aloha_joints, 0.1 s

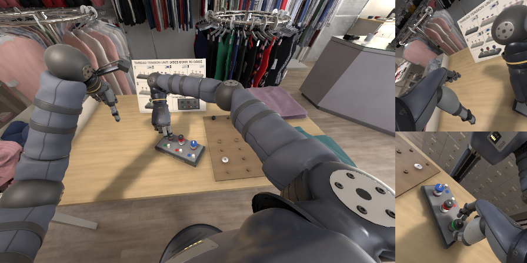R joints 86 16 -93 52 120 -106 -122, 550 -114 85, 0 -1 -100, -95 32 0, 34, tips 15 22 124, 24 71 125, 6 71 125, -10 41 65, -21 39 59. L joints 67 6 -37 92 24 -111 41, 609 47 237, 0 0 -100, -100 0 0, 96, tips 15 12 123, 21 -106 124, 4 -106 125, -13 -107 122, -28 -104 102. Torso joints 653. Base. Camera 120 -37 543, 59 -32 -74, -47 -88 0
[1.166, 0.108, -0.652, 1.601, 0.416, -1.944, 0.710, 1.00, 0.015, 0.012, 0.123, 0.021, -0.106, 0.124, 0.004, -0.106, 0.125, -0.013, -0.107, 0.122, -0.028, -0.104, 0.102, 1.505, 0.281, -1.628, 0.909, 2.096, -1.843, -2.137, 0.36, 0.015, 0.022, 0.124, 0.024, 0.071, 0.125, 0.006, 0.071, 0.125, -0.010, 0.041, 0.065, -0.021, 0.039, 0.059, 0.653, 0.000, 0.000, 0.000]

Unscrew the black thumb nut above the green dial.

[1.162, 0.109, -0.654, 1.603, 0.415, -1.942, 0.711, 1.00, 0.015, 0.012, 0.123, 0.021, -0.106, 0.124, 0.004, -0.106, 0.125, -0.013, -0.107, 0.122, -0.028, -0.104, 0.102, 1.495, 0.426, -1.608, 1.071, 2.172, -1.607, -1.774, 0.36, 0.015, 0.022, 0.124, 0.024, 0.071, 0.125, 0.006, 0.072, 0.125, -0.010, 0.041, 0.065, -0.021, 0.039, 0.060, 0.655, 0.000, 0.000, 0.000]
